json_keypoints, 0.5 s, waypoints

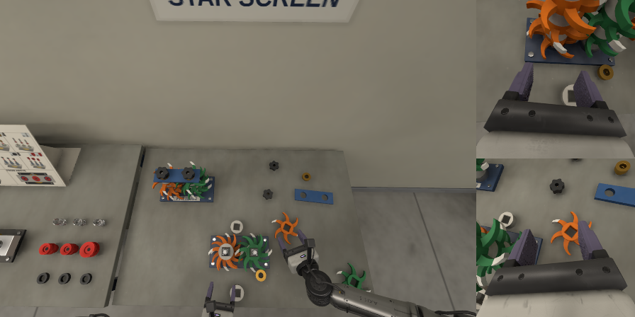R 253 -189 131, 79 26 -56, 32 -95 1, 67. L 90 55 85, 82 -11 -56, -13 -99 1, 67. Base. Head 0 66. Camera 220 0 919, 41 0 -91, 0 -100 0
{"right": {"points": [158.1, -220.5, 197.8, 239.0, -148.2, 130.7, 266.6, -230.6, 131.4]}, "left": {"points": [-8.6, 68.2, 152.1, 84.1, 11.8, 84.9, 95.5, 97.8, 84.5]}, "base": [0.0, 0.0, 0.000], "head": [0.002, 1.152]}

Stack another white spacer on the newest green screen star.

{"right": {"points": [219.4, -248.9, 149.1, 284.8, -165.1, 78.5, 325.5, -242.0, 78.6]}, "left": {"points": [-24.0, 9.9, 146.6, 69.4, -40.7, 75.8, 75.9, 45.9, 75.8]}, "head": [0.003, 1.152]}
